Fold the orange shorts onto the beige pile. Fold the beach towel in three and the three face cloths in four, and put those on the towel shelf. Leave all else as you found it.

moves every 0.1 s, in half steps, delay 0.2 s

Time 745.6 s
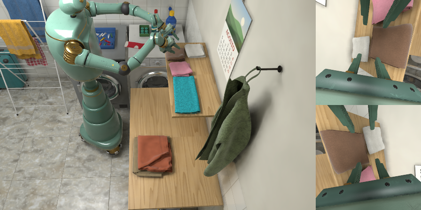C552 R543778589571565527566425506040e453764528 L541777616570566472432574504040e447747674

hold
hold
R497498499
hold
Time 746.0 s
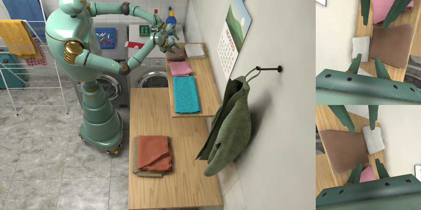C552 R543778589571565527566425506040e453764529 L541777616570566472432574504040e447747674

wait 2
R501496502497488497496 L477490512500498496500
R502492504492476492493 L454482525500498489500
R502490506490470491500 L445478534501496487500
R502490506489470489497 L446478533502496488500
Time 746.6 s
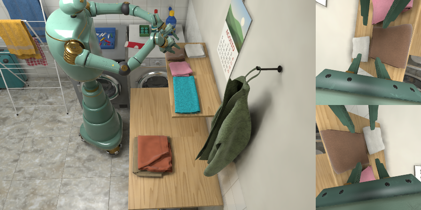C552 R543778589571565528565425509040e453763528 L540776616571565473433574504040e447747676

R502490504492470490500 L448480532502496488500
R503492501492472490500 L448482532499498487500
R503494501495482493500 L441484531499498487500
R499498503 L433486532501500487500
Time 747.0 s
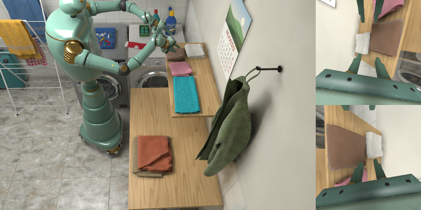C552 R544776591568562539556422528030e453762525 L529772623577558475440580503040e441748689

L429488533501500487500
L430490531501500487500
L431490526501500487500
L438490523501500487500
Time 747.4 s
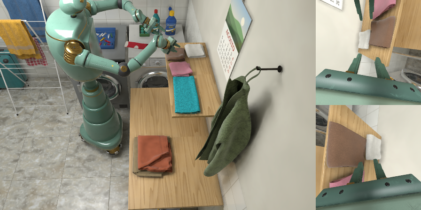C552 R544775591566561543551421534030e453762525 L514769630584549476450587503040e431751704

L461492516501500491500
L485496506
L498500501
hold
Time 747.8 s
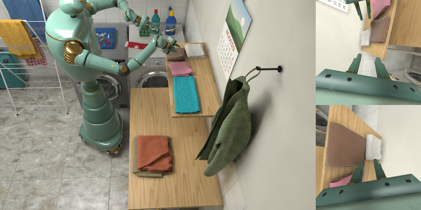C552 R544775591566561543551421534030e453762525 L503767634587543476457590503040e426752710

hold
hold
B500498500
B500491500
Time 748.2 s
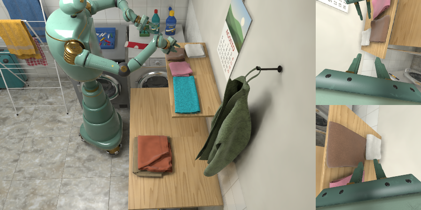C552 R544775591566561543551421534030e453762525 L503767634587543476457590503040e426752710

B501481500
B501471500
B501461500
B502454500
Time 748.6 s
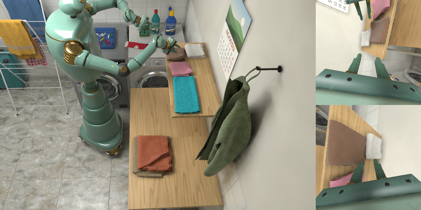C552 R544775588566561543551421534030e453762521 L503767632587543476457590503040e426752706

B502449501
B502446501
B502445500
B502447500
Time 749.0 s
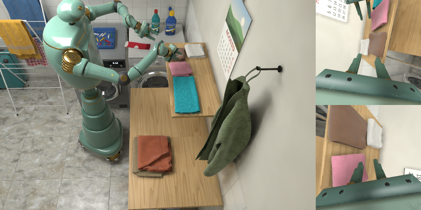C552 R546775569566561543551421534030e455762502 L505767612587543476457590503040e428752687

B501449500
B501454500
B501462500
B501470500
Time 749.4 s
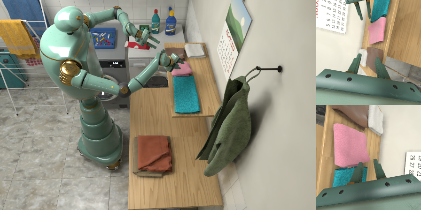C552 R548775546566561543551421534030e457762480 L507767589587543476457590503040e430752665

B501479500
hold
hold
hold
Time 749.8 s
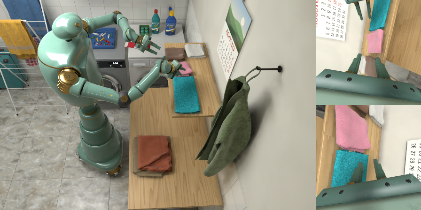C552 R549775532566561543551421534030e458762466 L508767575587543476457590503040e431752651

hold
hold
hold
hold
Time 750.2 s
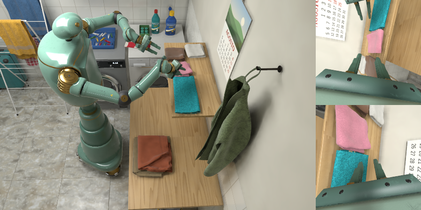C552 R549775533566561543551421534030e458762466 L508767576587543476457590503040e431752651

hold
hold
R498498496
R500500489500502500500 B500500503
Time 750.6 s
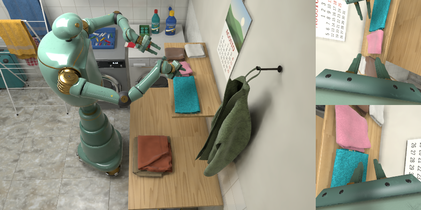C552 R549775533566561543551421534030e458762466 L508767576587543476457590503040e431752651

R499500483 B500500505
R497498482500502500500 B500500508
R497498477500504500500 B500500510
R499500470500506500500 B499500512
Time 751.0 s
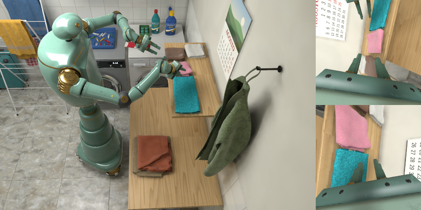C552 R550775532566561543551421534030e459762465 L508767577587543477457590503040e429752652

R498498464500506500500 B499500514
R497498460500506500500 B500500516
R498498458500508500500 B500500518
R501500454500508500500 B499500519
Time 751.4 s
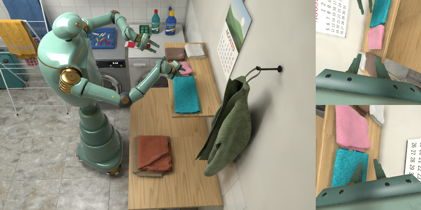C552 R549775532566561543551421534030e460763464 L506767582588543480457590501040e424752654

R499500451500508500500 B499500520
R497498445500508500500 B500500522
R496498443500510500500 B500500523
R498500442500510500500 B499500523
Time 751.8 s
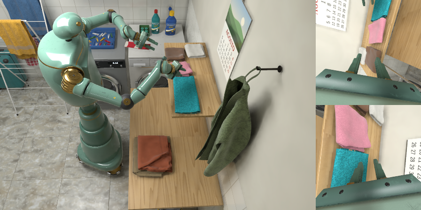C552 R550775532567561543551421534030e462764462 L503767589589543484457590499040e419752656

R498500442500510500500 B499500524
R497498441500510500500 B499500525
R497500441500508500500 B499500524
R498500442500508500500 B499500524
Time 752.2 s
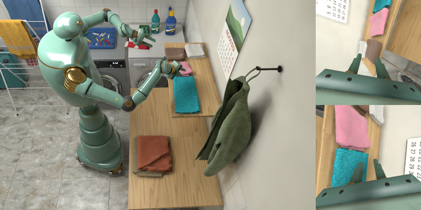C552 R550775532567561543551421533030e464765460 L499767597590543491457590496040e410752659

R498498442500510500500 B500500524
R499500444500510500500 B500500523
R498500447498508501500 B499500522
R497500451498508501500 B499500520
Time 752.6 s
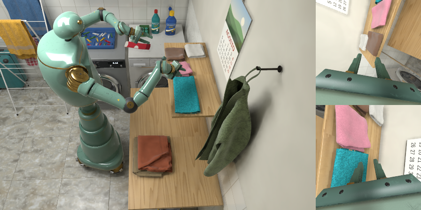C552 R549775532567561543551421533030e467766458 L494767606590543497457590493040e401752661

R496498454500508500500 B500500519
R498498458500506500500 B500501517
R501500461500506500500 B499501516
R500500468500506500500 B499500514
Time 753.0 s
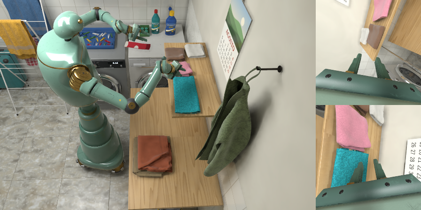C552 R549775532567561543551421534030e469766456 L489767613590543503458590490040e393752662

R498498473500506500500 B500500512
R498498475 B500500510
R501500482500502500500 B500500507
R500500489 B500500505
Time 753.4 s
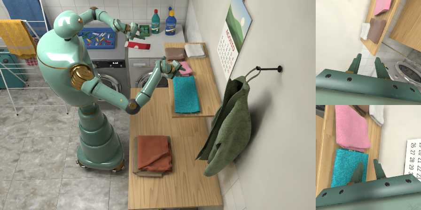C552 R549775532567561543551421534030e471766455 L485767619590543507458590488040e386752663

hold
hold
R499500498
R499500498
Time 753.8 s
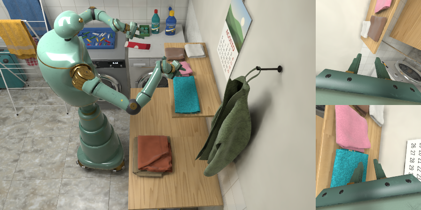C552 R550775532566561543551421534030e471766455 L484767620590543508458590488040e385752664

hold
hold
R502502504500498500500
R519514520500484500500
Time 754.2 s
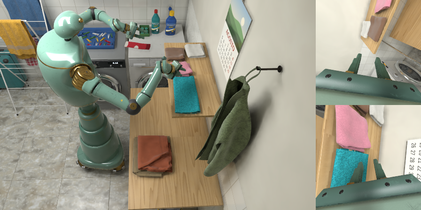C552 R550775532566561543551421534030e471766455 L484767620590543508458590488040e385752664

R538528540498470501500
R546536548498464501500
R546538548498462501500
R547536546498462501500
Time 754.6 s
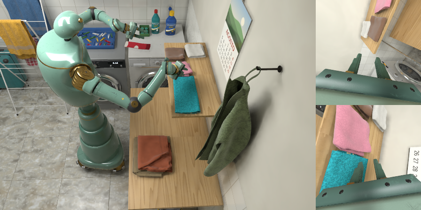C552 R555779538559562552546421542030e473766459 L484767620590543508458590488040e385752664

R542534543498464501500
R525520529500478500500
hold
R500500500
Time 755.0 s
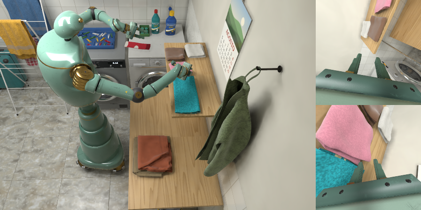C552 R564787548542563565534423553030e477763477 L484767620590543508458590488040e385752663

hold
R498500501500500500504
R502504504502500499500
R504506509504500498503
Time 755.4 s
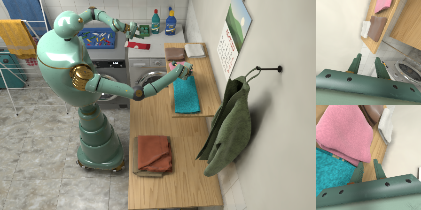C552 R564787548542563565534422553034e477763478 L484767620590543508458590488040e385752664

R504508509503500497500
R504508509503500497500
R506508510
R507508512
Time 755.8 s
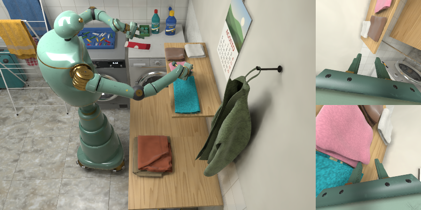C552 R565789550543561566532421552037e477764479 L484767620590543508458590488040e385752664

R508510514
R508510514
R507510512
R506508510
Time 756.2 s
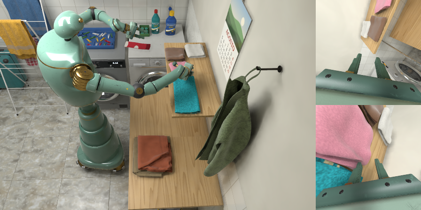C552 R567791553543561567532420551037e477763484 L484767620590543508458590488040e385752664

R505506507
hold
hold
hold
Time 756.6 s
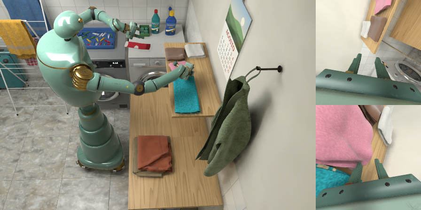C552 R568792555544560567532420551037e477762487 L484767620590543508458590488040e385752664

R494496492
R487486484
R484482476
R484478476499500498503
R479472487487502495500
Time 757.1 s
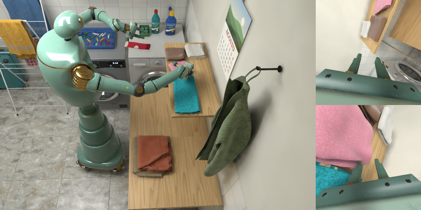C552 R567791553544561566532420551037e477764482 L484767620590543508458590488040e385752664

R477466501475504491500
R477464507467504488500
R478468505466502486500
R484478502469494487500
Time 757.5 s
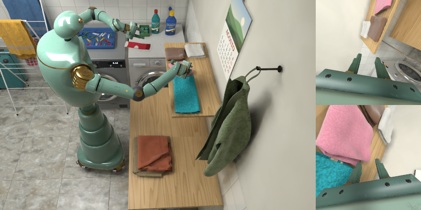C552 R563785550547564560530424558040e477763477 L484767620590543508458590488040e385752664

R490492502469484489503
R491500504470480491500
R491502504470480491500
R493502503472480490500
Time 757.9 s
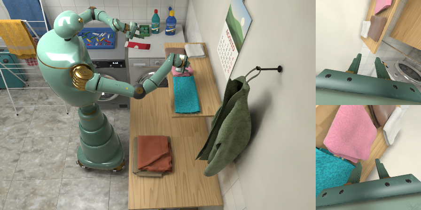C552 R560781550552572546520437575043e478758478 L484767620590543508458590488040e385752664

R492500501472478490500
R492500501469478489500
R492500501470480491500
R492500501470480491500
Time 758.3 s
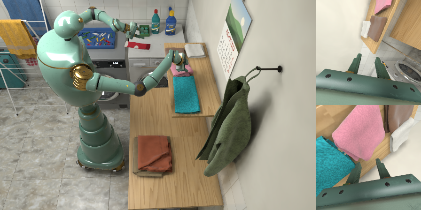C552 R559781551552577538503454589043e479756481 L484767620590543508458590488040e385752664

R492500501469480489505
R493500503469480489500
R494500502472480490500
R494500502472480490500
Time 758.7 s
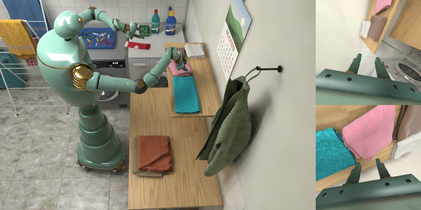C552 R557781551553580528486476596048e480754484 L484767620590543508458590488040e385752664

R494500502472480490500
R494500502482488494500
R497498499493496499503
R499498498
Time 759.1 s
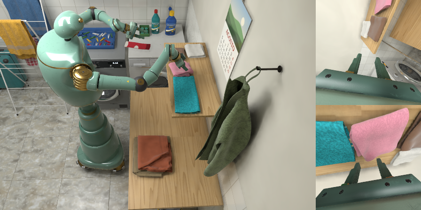C552 R557781551556581519470498595048e480752486 L484767620590543508458590488040e385752664

R499500498500500500496
hold
hold
R498498501
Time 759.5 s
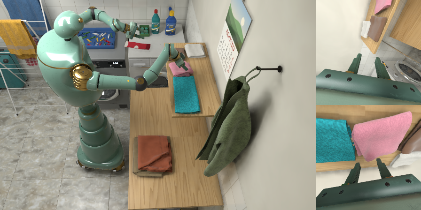C552 R556781551556581518469501595046e480752487 L484767620590543508458590488040e385752664

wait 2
R517510504500500500503
R537520511500500500506
R547524513
R544524512
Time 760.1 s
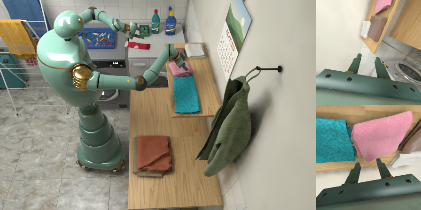C552 R558782552556581518469501595049e480752488 L484767620590543508458590488040e385752664

R531530507
R516532502
R510536503
R510534503
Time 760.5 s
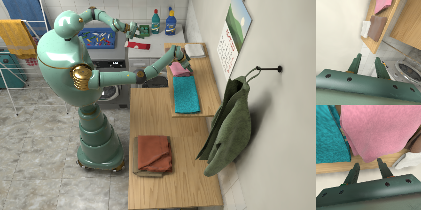C552 R566788554556581518469501595052e478750499 L484767620590543508458590488040e385752664

R506522504
hold
hold
hold
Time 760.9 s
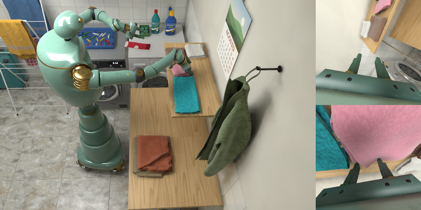C552 R568794555556581518469501595052e477751503 L484767620590543508458590488040e385752663

R499502498500500500491
R499502498500500500483
R500502496
R501502491500500500490
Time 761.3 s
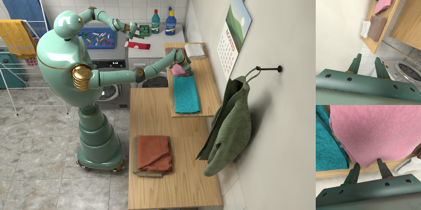C552 R568794555556581518468500595043e477751503 L484767620590543508458590488040e385752664

hold
R501500493498500501490
R500500494498500501490
R500500496500500500492
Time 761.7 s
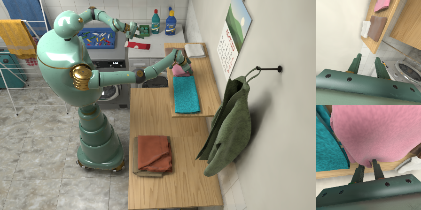C552 R569794554556581519468500595025e477752501 L484767620590543508458590488040e385752664

R502500495500500500492
R502500495500500500495
R502500495500500500495
R502502495
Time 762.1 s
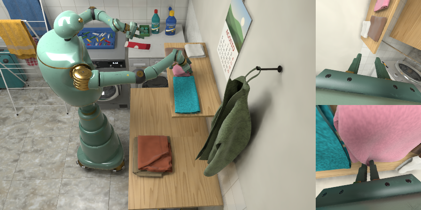C552 R569794554556581519468500595006e478752501 L484767620590543508458590488040e385752664

hold
R499500498
R497492497
R494484496
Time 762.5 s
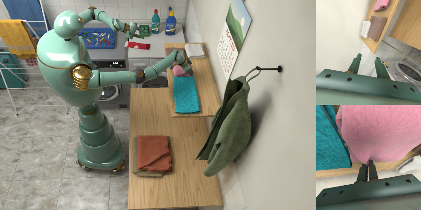C552 R569794553556581519468500595006e478751501 L484767620590543508458590488040e385752664

R492478497
R493476499
R496484500
hold
